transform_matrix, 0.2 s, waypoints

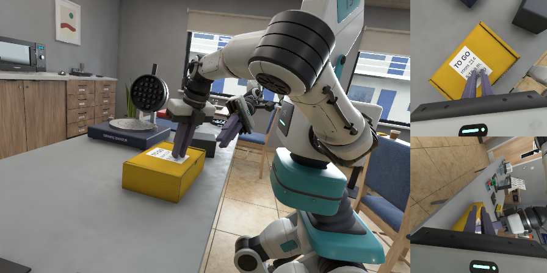R 325 128 145, 27 83 -48, 50 30 81, 12. L 448 146 88, 20 -18 -96, -69 -72 -1, 13. Base. Camera 286 770 319, 14 -96 -25, -97 -18 14
right matrix: -0.820 0.503 0.273 0.325 0.464 0.303 0.832 0.128 0.336 0.809 -0.482 0.145; gripper: 0.012
left matrix: 0.695 -0.691 0.199 0.448 -0.667 -0.723 -0.181 0.146 0.269 -0.007 -0.963 0.088; gripper: 0.013
base: 0.000 0.000 0.000

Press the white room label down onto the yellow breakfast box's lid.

right matrix: -0.819 0.504 0.273 0.326 0.464 0.303 0.832 0.128 0.337 0.809 -0.482 0.145; gripper: 0.052
left matrix: 0.697 -0.692 0.188 0.448 -0.668 -0.722 -0.182 0.147 0.261 0.001 -0.965 0.101; gripper: 0.012
